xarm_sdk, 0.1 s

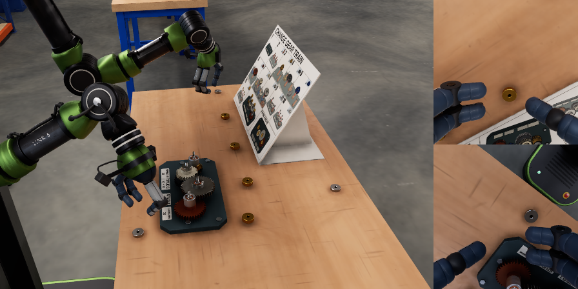R 373 -251 111, 0 -1 -100, -66 75 -1, 38, tips 0 -28 130, 12 27 131, -12 26 130. L 563 327 102, 1 0 -100, 59 81 1, 38, tips 0 28 129, 12 -27 131, -12 -27 131. Base. Camera 469 -949 698, 7 84 -53, 99 -10 -2
right.set_servo_cartesian([372.7, -250.8, 110.6, -179.5, -0.3, -138.4])
right.set_gripper_position(255)
right.move_thumb(0.0, -28.1, 129.8)
right.move_index(11.5, 27.2, 131.2)
right.move_middle(-11.5, 26.5, 130.3)
left.set_servo_cartesian([563.1, 326.9, 101.8, 179.4, 0.4, 143.9])
left.set_gripper_position(254)
left.move_thumb(0.0, 27.8, 129.4)
left.move_index(11.5, -26.8, 130.9)
left.move_middle(-11.5, -27.1, 130.8)
base.move(0.0, 0.0, 0.0)

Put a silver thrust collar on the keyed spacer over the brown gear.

right.set_servo_cartesian([360.5, -230.2, 105.1, -179.6, -0.1, -137.7])
right.set_gripper_position(257)
right.move_thumb(0.0, -28.0, 129.8)
right.move_index(11.5, 27.2, 130.2)
right.move_middle(-11.5, 26.9, 130.3)
left.set_servo_cartesian([576.8, 384.6, 98.7, 179.5, 0.4, 150.9])
left.move_thumb(0.0, 27.8, 129.5)
left.move_index(11.5, -26.9, 130.8)
left.move_middle(-11.5, -26.9, 130.9)
